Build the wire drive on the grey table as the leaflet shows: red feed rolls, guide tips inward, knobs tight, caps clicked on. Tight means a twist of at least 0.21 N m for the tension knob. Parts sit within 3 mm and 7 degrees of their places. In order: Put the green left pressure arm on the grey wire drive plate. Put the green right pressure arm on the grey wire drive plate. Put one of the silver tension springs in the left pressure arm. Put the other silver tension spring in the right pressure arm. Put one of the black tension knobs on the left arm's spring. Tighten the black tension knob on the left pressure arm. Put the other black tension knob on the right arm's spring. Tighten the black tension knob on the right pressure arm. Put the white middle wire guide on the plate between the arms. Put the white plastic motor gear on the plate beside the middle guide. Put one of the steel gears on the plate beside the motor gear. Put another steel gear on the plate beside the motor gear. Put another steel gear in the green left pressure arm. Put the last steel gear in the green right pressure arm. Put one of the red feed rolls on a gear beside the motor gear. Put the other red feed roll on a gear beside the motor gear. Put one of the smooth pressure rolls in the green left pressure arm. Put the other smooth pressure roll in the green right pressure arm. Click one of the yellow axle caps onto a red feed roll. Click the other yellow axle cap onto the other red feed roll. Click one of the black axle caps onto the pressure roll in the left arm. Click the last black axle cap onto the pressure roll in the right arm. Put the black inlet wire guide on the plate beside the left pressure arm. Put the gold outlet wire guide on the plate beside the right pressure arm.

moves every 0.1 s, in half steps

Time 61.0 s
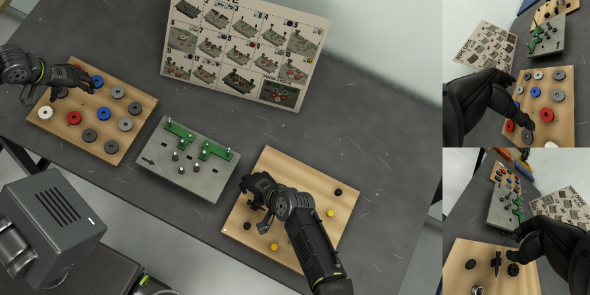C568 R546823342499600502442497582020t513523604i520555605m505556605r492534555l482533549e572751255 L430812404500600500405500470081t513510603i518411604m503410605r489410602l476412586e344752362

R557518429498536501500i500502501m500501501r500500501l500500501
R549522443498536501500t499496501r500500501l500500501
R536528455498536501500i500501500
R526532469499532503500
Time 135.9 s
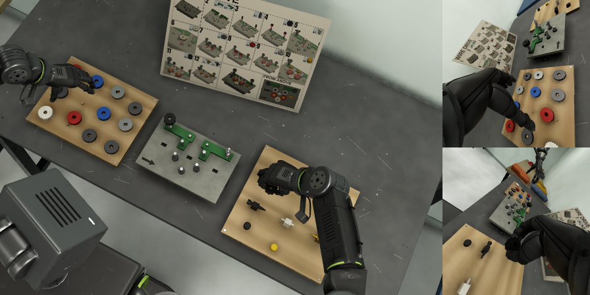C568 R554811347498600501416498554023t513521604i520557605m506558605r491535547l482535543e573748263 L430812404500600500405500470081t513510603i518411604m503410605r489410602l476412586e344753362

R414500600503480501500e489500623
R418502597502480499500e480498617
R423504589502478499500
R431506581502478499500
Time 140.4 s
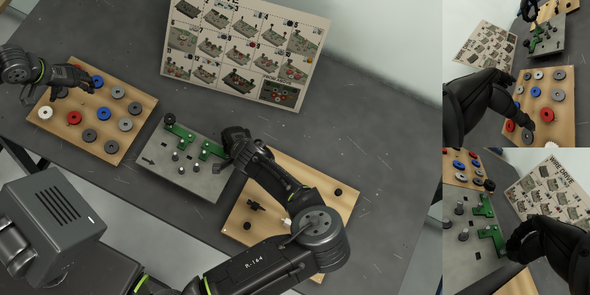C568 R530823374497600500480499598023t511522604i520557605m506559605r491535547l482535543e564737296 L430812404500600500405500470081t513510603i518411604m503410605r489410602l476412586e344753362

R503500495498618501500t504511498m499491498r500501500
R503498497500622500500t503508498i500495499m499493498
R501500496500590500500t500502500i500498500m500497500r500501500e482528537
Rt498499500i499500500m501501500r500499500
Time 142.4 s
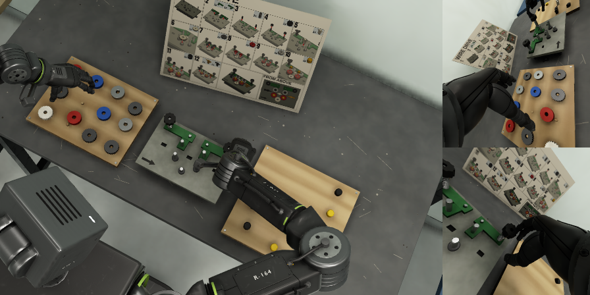C568 R534823367500600501534499594042t513514604i519574605m505564605r492534555l482533549e568747289 L430812404500600500405500470081t513510603i518411604m503410605r489410602l476412586e344752361

R476500476500458500500i500483499m501500500e507488481
R462500487500456500500i501486499
R458500499500458500500
R458502507498458501500i501501500
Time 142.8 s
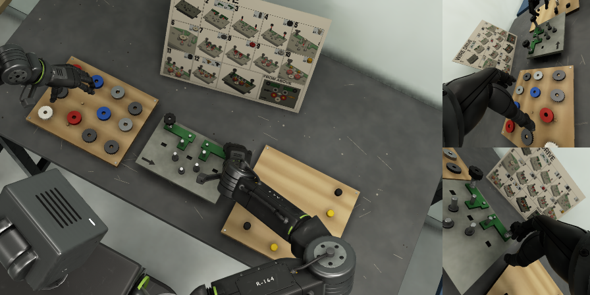C568 R531823363501600501512499599031t513514604i519557604m503559604r492534555l482533549e569745286 L430812403500600500405500470081t513510603i518411604m503410605r489410602l476412586e344752362

R461502516499458503500i501506501m501506501
R470502526498456501500i501507501m502513503
R491504532498456501500i501505501m502517504e492486521
R513504534498458501500m502519504e493488517 Le500506500
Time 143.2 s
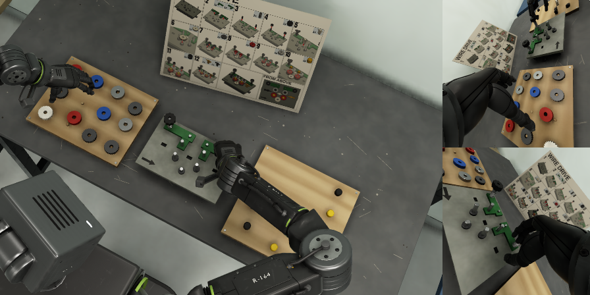C568 R525824366500600500488500599035t513514604i520563605m506561605r492534555l482533549e567743290 L429812403500600500405500469081t513510603i518411604m503410605r489410602l476412586e344752362

R532502530498458501500i500501500m501513502e493484513
R545498523500460500500e492480515
R554494519502460499500m500501500e495486510
R555496516504462499500m499497499e503512495
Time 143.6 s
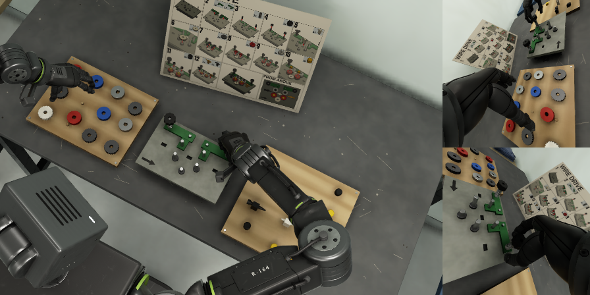C568 R530824371500600499468501595043t513514604i520564605m507574607r492534555l482533549e566740292 L430812404500600500405500469081t513510603i518411604m503410605r489410602l476412586e344752362

R556498510504462501500m499495499e510542480
R551500501503462501500m499494499
R539498485501460502500i497490499m499494499
R523500472501460502500i498487499
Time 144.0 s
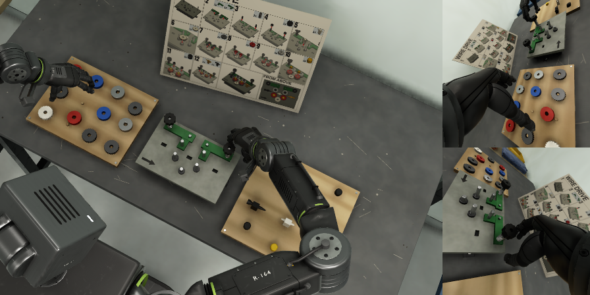C568 R539824373500600500446500584043t513514604i520573605m506567605r492534555l482533549e568747289 L430812404500600500405500469081t513510603i518411604m503410605r489410602l476412586e344752362

R503500463500458500500i499486499
R485500459500458500500i500488499
R471500461500458500500
R465502469500458500500
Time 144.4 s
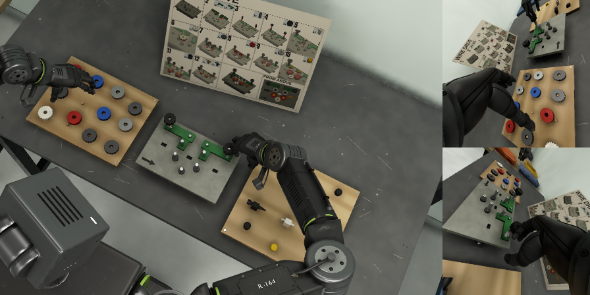C568 R540824368500600501429499570034t513514604i518558604m502562604r492534555l482533549e569751285 L430812404500600500405500470081t513510603i518411604m503410605r489410602l476412586e344752361

R459502477498456501500i502504501m503502501
R453502485497454499500i502506501m504509503
R460504506497454499500m503517505
R474506529497456499500m503520505e476516562
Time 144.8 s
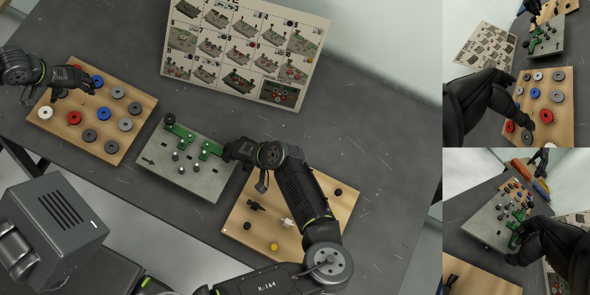C568 R534823365499600501414499552033t513514604i520563605m505556604r492534555l482533549e568754287 L430812403500600501405500470081t513510603i518411604m503410605r489410602l476412586e344752361

R490506549497458499500m503517502
R504502551497462499500i500501500m502510500
R505498536499472498500
Rm498497500
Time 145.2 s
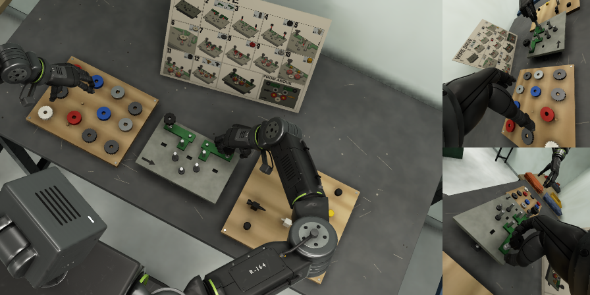C568 R533824373499600500405500531043t513514604i521566605m508574606r492534555l482533549e563756299 L430812404500600500405500469081t513510603i518411604m503410605r489410602l476412586e344753362

Rm497492499
Ri499497500
Rm499494499
Ri499497500
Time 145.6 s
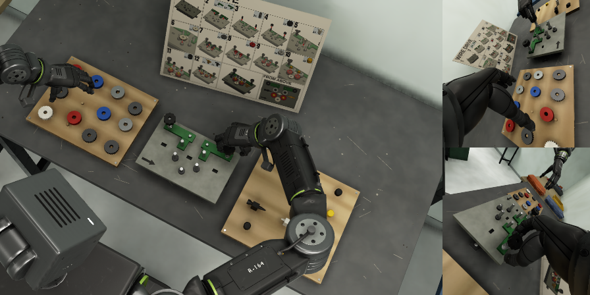C568 R533824374500600500404500529041t513514604i521566605m506569605r492534555l482533549e562757300 L429812404500600500405500469081t513510603i518411604m503410605r489410602l476412586e344753361

R508500506i498496500m499494499
R517498520m499494499
R527498527m499493499
R537500524i499493499
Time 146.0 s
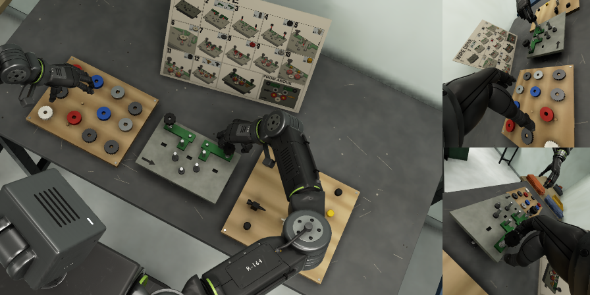C568 R535824377500600500404500529040t513514604i520570606m505563605r492534555l482533549e561757302 L429812404500600500405500469081t513510603i518411604m503410605r489410602l476412586e344753361

R538500509500502500500i499491499m500499500
R536500489i499489499m501503500
R528500468i500489499m501503501
R516500451i501490499
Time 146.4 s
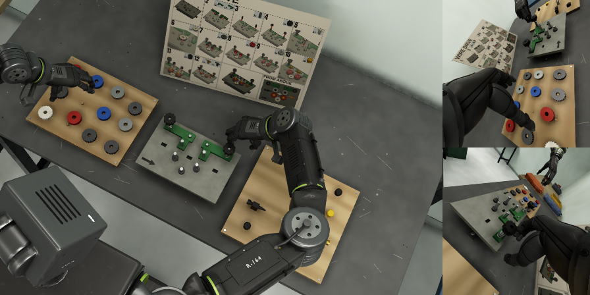C568 R540824378500600500405500530037t513514604i517564605m505564605r492534555l482533549e561758302 L430812404500600500405500469081t513510603i518411604m503410605r489410602l476412586e344753361

R500500441e525486459
R485502438
R472504446i502503501
R461504456i501505501m502507501
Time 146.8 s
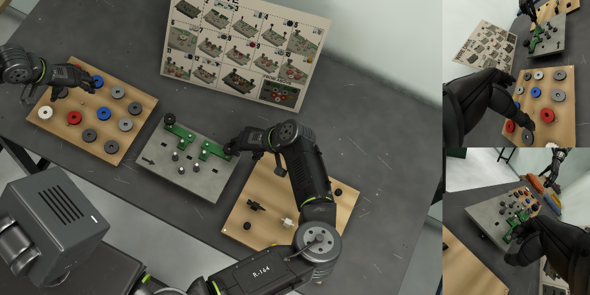C568 R541823370500600501405499531029t513514604i519558605m503553603r492534555l482533549e565756294 L430812404500600500405500470081t513510603i518411604m503410605r489410602l476412586e344753361

R455506477i501506501m502515503
R459506503m502518504
R469508527m502518503
R485506545m501513502
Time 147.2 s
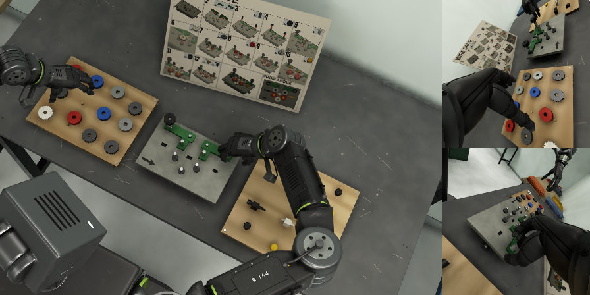C568 R534824368499600501404499529038t513514604i520564606m507566605r492534555l482533549e565756295 L429812403500600500405500470081t513510603i518411604m503410605r489410602l476412586e344753362

R499502551m500508501
R513500548m499501500
R525498540i499500500m499495500
R536500535i497496499m498492499
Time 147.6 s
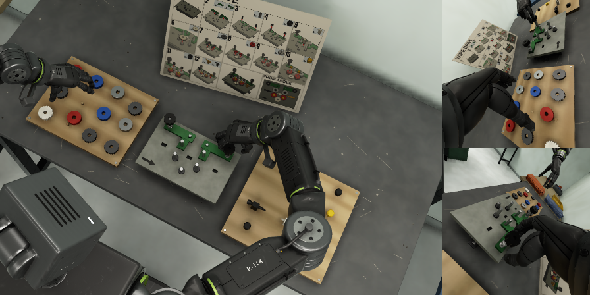C568 R534824376499600500404499529045t513514604i522570606m507573606r492534555l482533549e561758302 L429812404500600500405500469081t513510603i518411604m503410605r489410602l476412586e344753361

R540500519i497492499
R538502494i498490499m499496499
R528500468i499493499e516492476
R515500447i500496500m500499500e526488456
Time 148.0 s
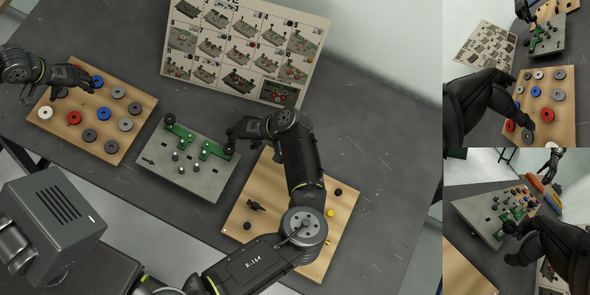C568 R541824378500600500405500530038t513514604i518564605m505565605r492534555l482533549e560759303 L430812404500600500405500470081t513510603i518411604m503410605r489410602l476412586e344753361

R497500436e529486453
R480502431
R466504439i502505501
R455506449i502505501m502507502
